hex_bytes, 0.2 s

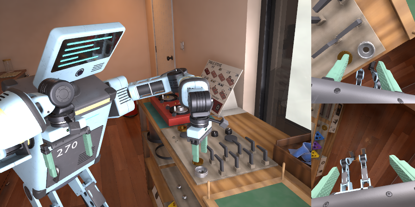R -269 370 600, 0 100 0, -60 0 -80, 110. L 127 490 786, 0 100 0, -56 0 -83, 61. Base. Camera 1479, -3 33 94, 100 8 0

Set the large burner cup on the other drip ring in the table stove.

80080080080080080000082883C91480080080071E800800800
